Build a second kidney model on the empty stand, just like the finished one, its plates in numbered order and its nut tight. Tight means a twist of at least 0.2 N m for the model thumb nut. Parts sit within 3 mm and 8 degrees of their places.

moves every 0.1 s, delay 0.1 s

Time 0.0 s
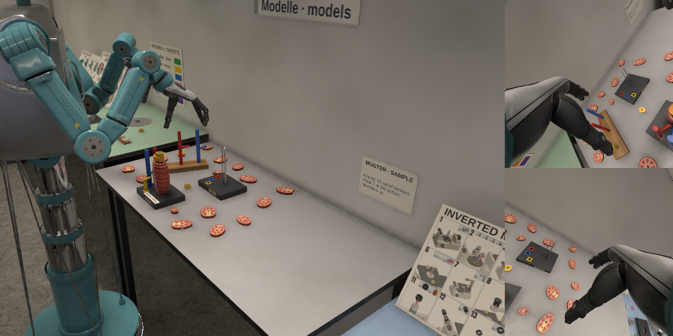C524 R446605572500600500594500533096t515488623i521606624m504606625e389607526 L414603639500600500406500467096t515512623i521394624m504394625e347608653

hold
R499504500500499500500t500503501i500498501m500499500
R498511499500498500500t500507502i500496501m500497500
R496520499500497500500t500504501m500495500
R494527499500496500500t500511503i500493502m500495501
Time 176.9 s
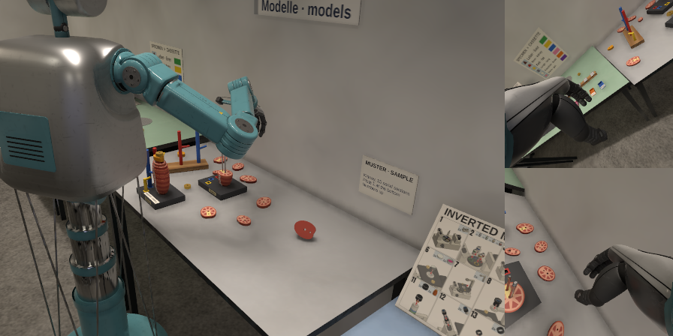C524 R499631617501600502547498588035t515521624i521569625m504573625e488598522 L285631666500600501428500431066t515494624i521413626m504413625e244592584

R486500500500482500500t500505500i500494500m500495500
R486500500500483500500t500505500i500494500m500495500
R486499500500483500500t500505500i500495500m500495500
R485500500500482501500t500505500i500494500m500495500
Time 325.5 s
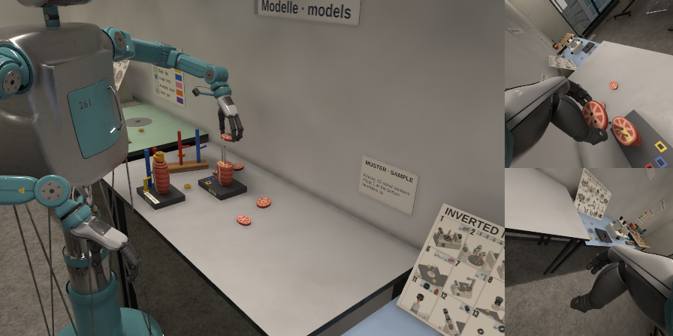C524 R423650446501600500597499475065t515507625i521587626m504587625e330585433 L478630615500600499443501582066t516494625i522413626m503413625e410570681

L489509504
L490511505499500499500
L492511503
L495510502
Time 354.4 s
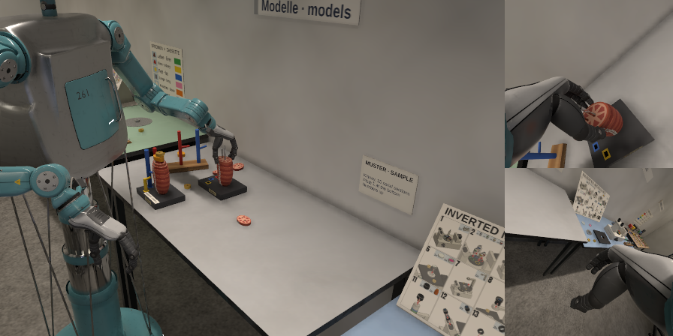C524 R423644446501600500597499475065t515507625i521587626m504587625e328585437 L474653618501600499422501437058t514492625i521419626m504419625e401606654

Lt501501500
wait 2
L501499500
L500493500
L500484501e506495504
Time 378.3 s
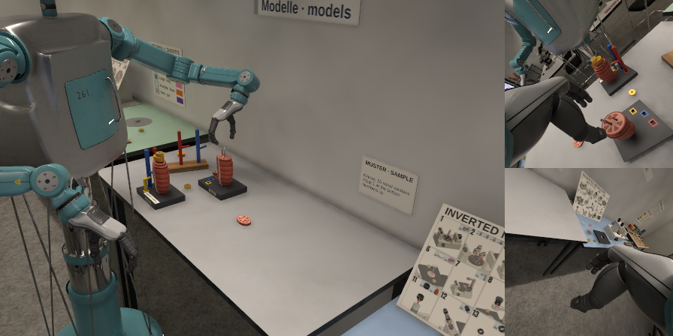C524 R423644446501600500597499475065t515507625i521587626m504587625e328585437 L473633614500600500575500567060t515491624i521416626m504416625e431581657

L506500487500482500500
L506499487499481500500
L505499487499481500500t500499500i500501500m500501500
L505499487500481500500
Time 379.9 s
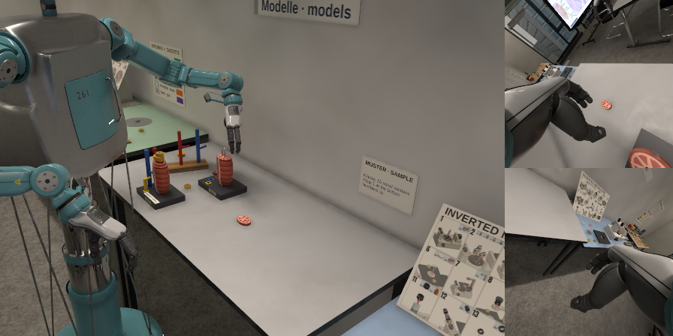C524 R423644446501600500597499475065t515507625i521587626m504587625e328585437 L483633593500600500474500597056t515489624i521418626m504418626e423586661

L503507487500481500500
L503507487499481500500
L504508487499481500500
L504508487500481499500
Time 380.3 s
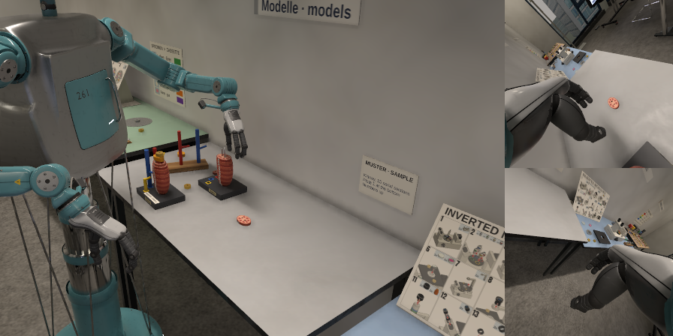C524 R423644446501600500597499475065t515507625i521587626m504587625e328585437 L484636587500600500448500585056t515489624i521418626m504418626e422590658

L504508487500482499500e499510490
L504508487500481500500
L504508487500481500500
L503507487500481500500
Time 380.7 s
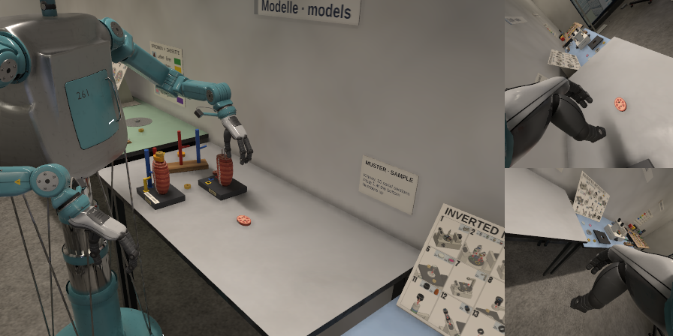C524 R423644446501600500597499475065t515507625i521587626m504587625e328585437 L486639582500600500426500568056t515489624i521418626m504418626e421595653

L504507487500481499500
L505507487500481499500
L504508488500481500500
L504508488500481500500
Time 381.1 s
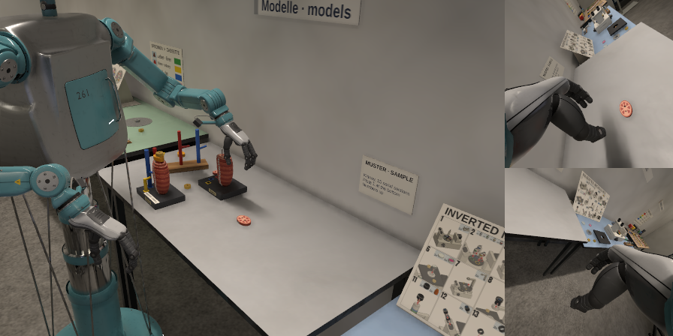C524 R423644446501600500597499475065t515507625i521587626m504587625e328585437 L488642576501600500411501545056t515489624i521418626m504418626e421602643

L505508487500482500500
L505507487500482500500
L504507487501481499500
L504508487501481499500
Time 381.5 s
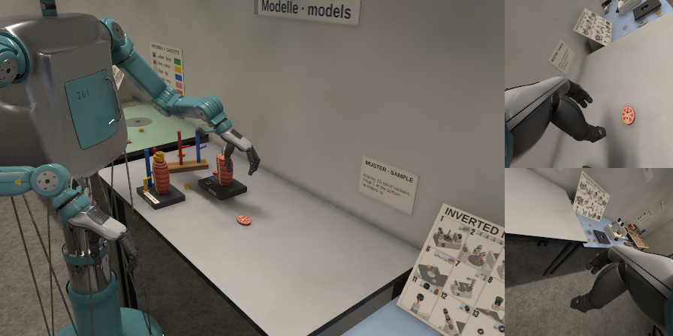C524 R423644446501600500597499475065t515507625i521587626m504587625e328585437 L490645571501600500402501519056t515489624i521418626m504418626e420607632

L504509487500482500500
L504509487500482500500
L504509487500481500500
L504510488500481499500
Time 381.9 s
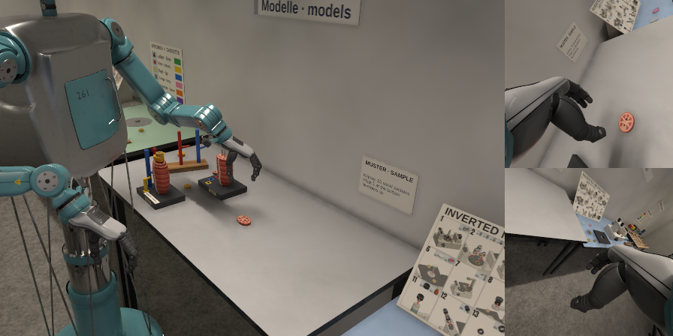C524 R423644446501600500597499475065t515507625i521587626m504587625e328585437 L491649565501600500400501491056t515489624i521418626m504418626e420609618

L504515489500481499500
L502524490501482500500
L500531493501483500500
L500536495500484500500
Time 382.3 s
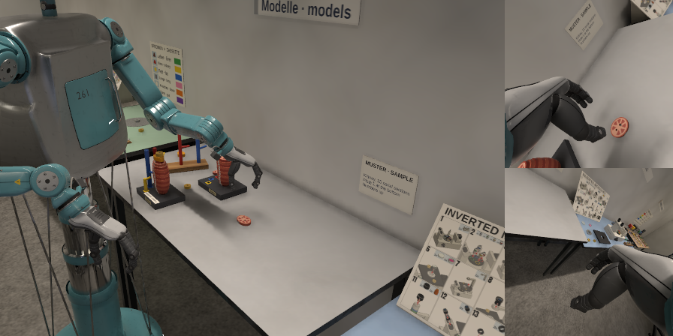C524 R423644446501600500597499475065t515507625i521587626m504587625e328585437 L493658561500600501407501464056t515489624i521418626m504418626e420609605

L500536497500487499500
L499533498500491499500
L498528499500495500500e504495489
L499522500e507494496
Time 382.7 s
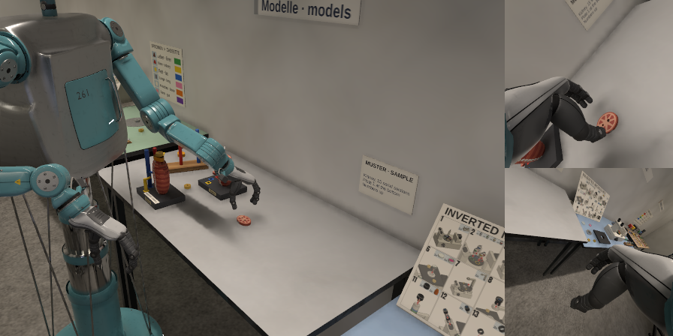C524 R423644446501600500597499475065t515507625i521587626m504587625e328585437 L492672560501600501414501449056t515489624i521418626m504418626e420607597

L499516501500499500500e506495498
L500510501e504496499
L500506500e503498500
Le501499501
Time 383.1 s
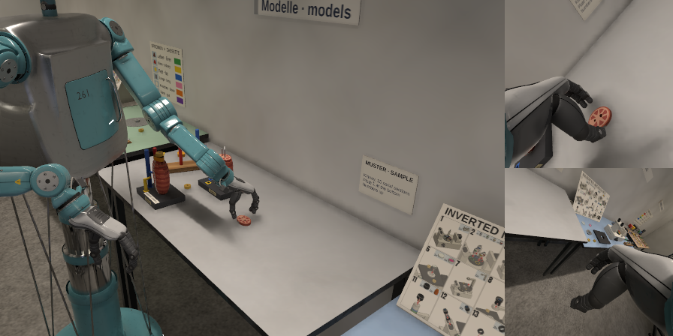C524 R423644446501600500597499475065t515507625i521587626m504587625e328585437 L492678560501600501415501447056t515489624i521418626m504418626e422605596

hold
hold
hold
L501503502500502500500t500498500i500501500m500501500
L502506504500504500500t500494500i500504500m500503500
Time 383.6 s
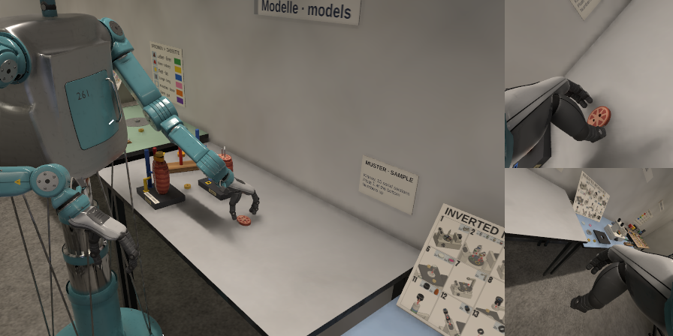C524 R423644446501600500597499475065t515507625i521587626m504587625e328585437 L492679560501600501414501448056t515489624i521418626m504418626e422605596

L501508504t500499500i500501500m500501500
L500508501
L500507499
L501507500
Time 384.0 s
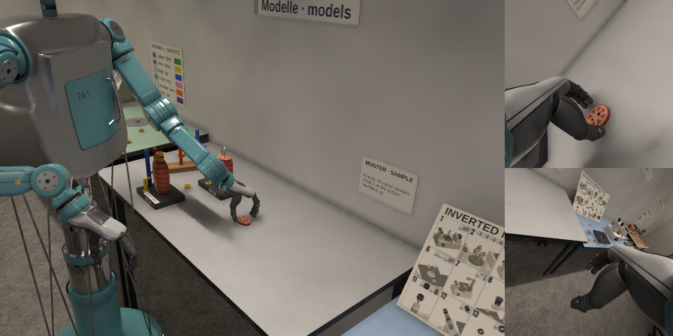C524 R423644446501600500597499475065t515507625i521587626m504587625e328585437 L493682561501600501413501450053t515487624i521419626m504419626e422605596

L500506500e504496498
L500504500e504496500
L501502501e503497500
L500503501e502497500
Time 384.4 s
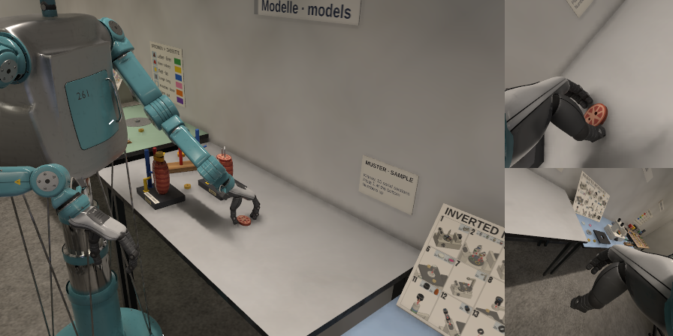C524 R423643446501600500597499475065t515507625i521587626m504587625e328585437 L493684561501600501413501450054t515488624i521419626m504419626e424603595

Le501498500
hold
hold
Lt500495500i500505500m500505500
hold
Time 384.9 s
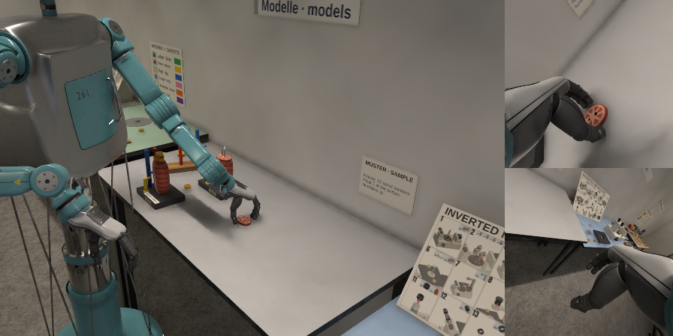C524 R423644446501600500597499475065t515507625i521587626m504587625e328585437 L493684561501600501413501450054t515488624i521419626m504419625e425603595

Li500505500m500505500
Lt500495500i500506500m500505500
Li500506500m500505500
Lt500495500i500506500m500505500
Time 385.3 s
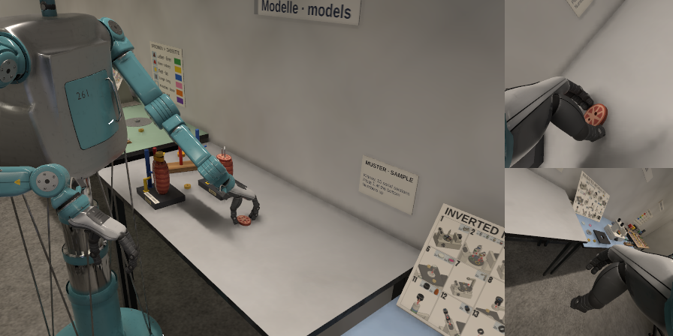C524 R423644446501600500597499475065t515507625i521587626m504587625e328585437 L493684561501600501413501450046t515486624i521426626m504426625e425603595

Lt500495500i500507500m500505500
Lt500495500i500507500m500505500
Lt500494500i500507500m500506500
L499503501500500500500t500496500i500504499m500501500
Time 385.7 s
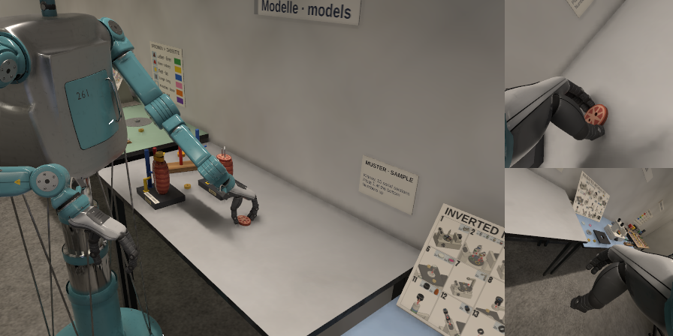C524 R423644446501600500597499475065t515507625i521587626m504587625e328585437 L493684561501600501413501450038t515485625i522431626m504432626e425603595

Lt501491499i499506498m500501499
Lt501485498i499508497m501503498
Li499509497
Lt501484497i500510497m500505498
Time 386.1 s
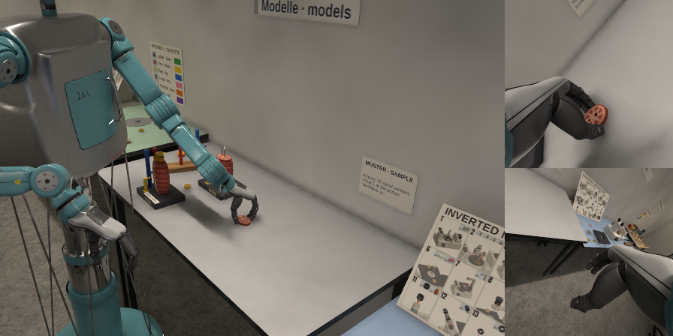C524 R423644446501600500597499475065t515507625i521587626m504587625e328585437 L493684561501600500413501450037t515484625i521432625m504432625e424603595

Li500510498
Lm500505499
hold
hold
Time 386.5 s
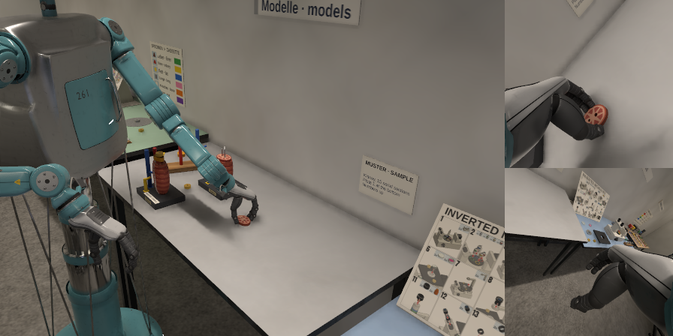C524 R423644446501600500597499475065t515507625i521587626m504587625e328585437 L493684561501600500413501450036t515484624i522433626m504432625e424603595

L499502501
hold
L500501501
hold
L500500501
L499499501
L499497501
L499495500
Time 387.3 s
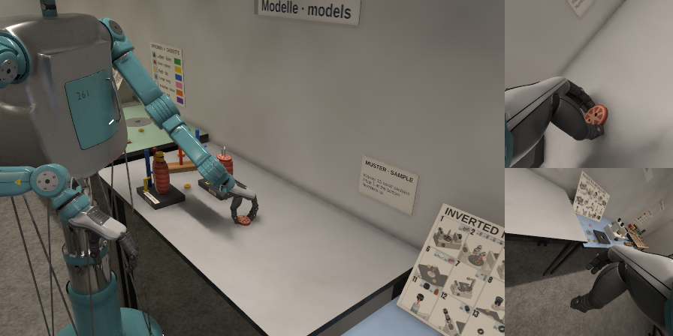C524 R423644446501600500597499475065t515507625i521587626m504587625e328585437 L493684561501600501413501450036t514484624i522433626m504432626e424603596

L500493500
L500493500
hold
hold
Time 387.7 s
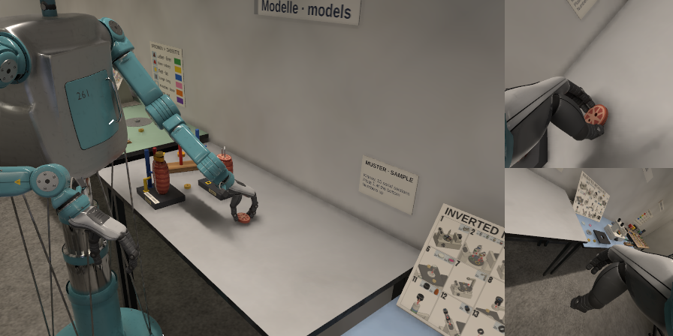C524 R423644446501600500597499475065t515507625i521587626m504587625e328585437 L493681561501600501413501450036t514484624i522433626m504432626e424604598

Lt502484498
L500500499
L500496499
L500490500
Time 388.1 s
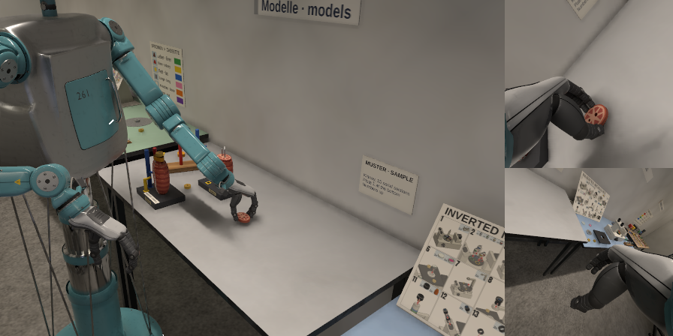C524 R423644446501600500597499475065t515507625i521587626m504587625e328585437 L493680561501600501413501450036t515484624i522432626m504432626e424604598

L500483502
L499476502
L499470502
L499465502
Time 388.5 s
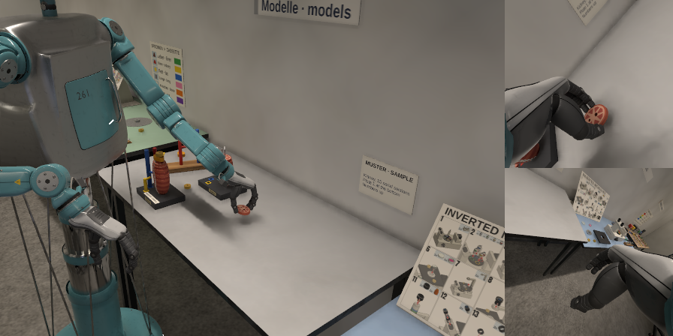C524 R423644446501600500597499475065t515507625i521587626m504587625e328585437 L492671562501600500413501450036t515484624i522432626m504432626e424605605

L499462505
L498463509
L496466514e504497521
L495469520500499500500e504497524
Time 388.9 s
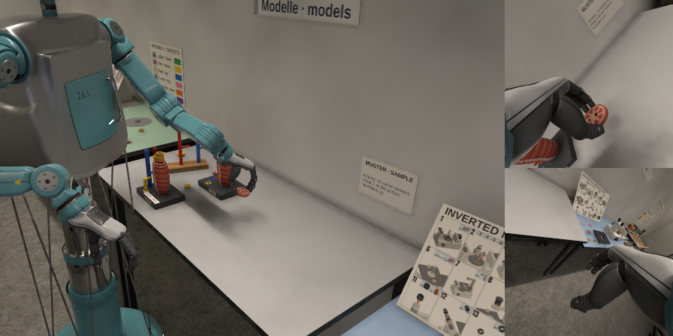C524 R423644446501600500597499475065t515507625i521587626m504587625e328585437 L491655566501600500413501450036t515484624i522432626m504432626e425605613

L494472524500498500500
L492475527501498501500
L492476529501498501500
L491476529500498500500
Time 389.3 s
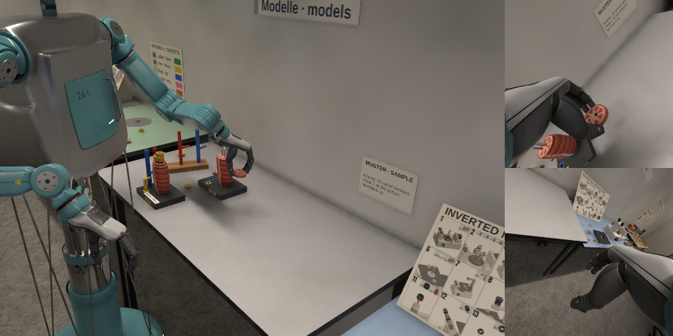C524 R423644446501600500597499475065t515507625i521587626m504587625e328585437 L488643577501600501415501448036t515484624i522432626m504432626e425605624

L491476530500498500500
L492476530501498500500
L492480532501498501500
L490484534500498501500
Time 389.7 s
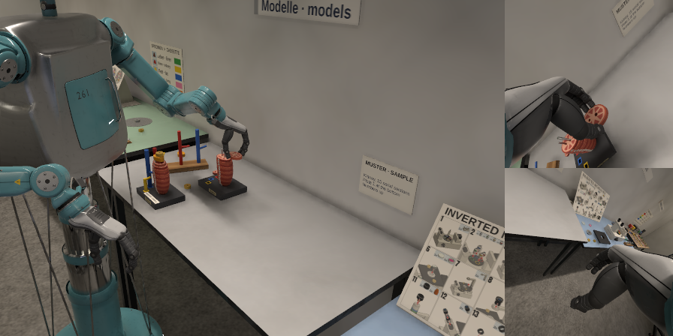C524 R423644446501600500597499475065t515507625i521587626m504587625e328585437 L485634590502600501416502446036t515484624i522432626m504432626e423603635

L489489534500498500500e491494531
L489493533501498500500e490493530
L490496531501498500500
L491498529
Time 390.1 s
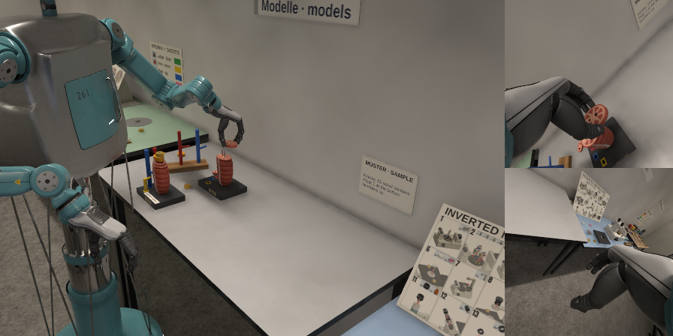C524 R423643446501600500597499475065t515507625i521587626m504587625e328585437 L480630604502600501417502444036t515484624i522432626m504432626e418601648

L492500526500499500500
L493500522500499500500
L493500519501499500500
L494500517501499500500
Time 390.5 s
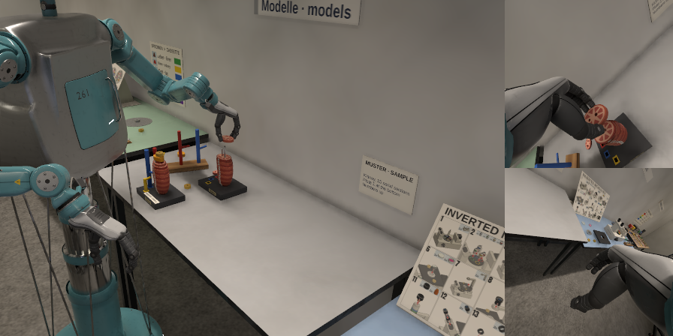C524 R423644446501600500597499475065t515507625i521587626m504587625e328585437 L477630614502600502418503443036t515484624i522432626m504432626e413599656

L495500514
L495500512
L496500509500499500500
L498500507
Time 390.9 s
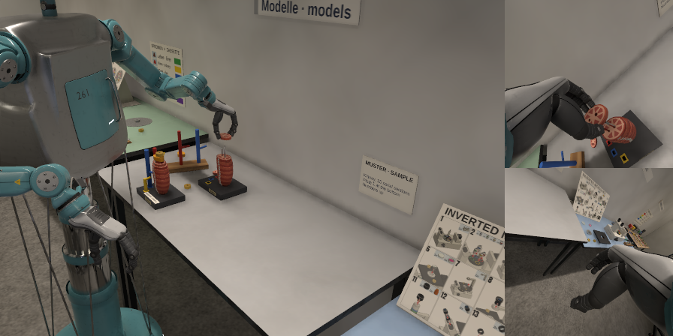C524 R423644446501600500597499475065t515507625i521587626m504587625e328585437 L475630619502600502419503442036t515484624i522432626m504432626e409597661

hold
L500500501
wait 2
L499503499
L498506498
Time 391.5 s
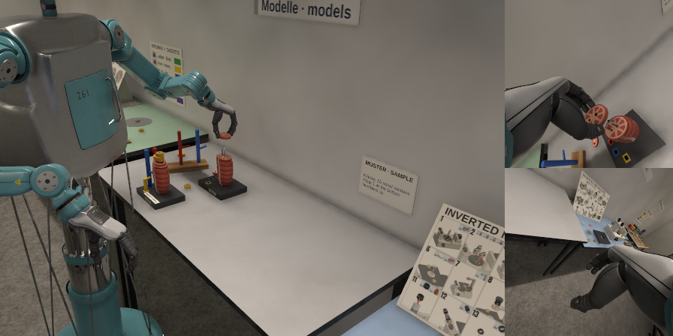C524 R423644446501600500597499475065t515507625i521587626m504587625e328585437 L474630620502600502419503442036t515484624i522432626m504432626e409596662

L498508497500501499500
L498510497
L499511498
L499510499
